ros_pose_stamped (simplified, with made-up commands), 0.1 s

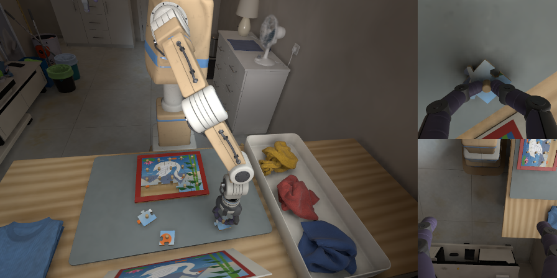R 278 54 616, 0 0 -100, 0 100 0, 126, tips 0 -74 146, 0 74 147. L -144 624 42, 0 0 -100, -79 61 0, 7, tips 0 11 146, 0 -12 146. Base. Camera 59 970 805, -21 -71 -68, -98 19 10
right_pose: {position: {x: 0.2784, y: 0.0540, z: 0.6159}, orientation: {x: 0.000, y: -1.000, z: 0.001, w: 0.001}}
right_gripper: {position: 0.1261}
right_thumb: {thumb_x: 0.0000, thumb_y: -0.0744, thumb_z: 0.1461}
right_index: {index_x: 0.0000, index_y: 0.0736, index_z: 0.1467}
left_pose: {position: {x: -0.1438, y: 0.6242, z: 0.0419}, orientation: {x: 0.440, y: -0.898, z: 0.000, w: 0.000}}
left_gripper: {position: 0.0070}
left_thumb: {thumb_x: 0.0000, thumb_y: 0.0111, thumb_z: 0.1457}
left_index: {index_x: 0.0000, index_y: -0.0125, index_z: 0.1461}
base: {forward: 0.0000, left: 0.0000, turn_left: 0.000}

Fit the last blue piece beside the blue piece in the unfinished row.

right_pose: {position: {x: 0.2786, y: 0.0539, z: 0.6158}, orientation: {x: 0.000, y: -1.000, z: 0.001, w: 0.000}}
left_pose: {position: {x: -0.1432, y: 0.6241, z: 0.0613}, orientation: {x: 0.440, y: -0.898, z: 0.000, w: 0.000}}
left_gripper: {position: 0.0000}
left_thumb: {thumb_x: 0.0000, thumb_y: 0.0035, thumb_z: 0.1426}
left_index: {index_x: 0.0000, index_y: -0.0005, index_z: 0.1411}
